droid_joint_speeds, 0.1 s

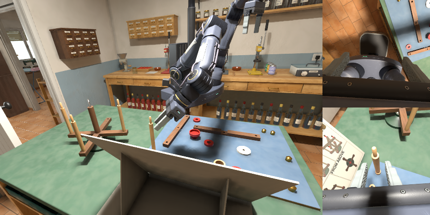R joints -7 51 -69 85 -16 52 -82, 352 -606 164, -43 -57 -70, -80 60 0, 36. L joints -46 27 2 59 -15 108 45, 378 -8 469, 0 0 -100, 0 -100 0, 110. Torso joints 592. Base. Camera 766 -880 459, -74 53 -42, 61 79 -7

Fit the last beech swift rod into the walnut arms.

[0.21, 0.02, 0.05, 0.00, -0.01, -0.17, -0.05, 0.68, 0.00, 0.00, 0.00, 0.00, 0.00, 0.00, 0.00, 0.00, 0.000, 0.000, 0.000, 0.00]
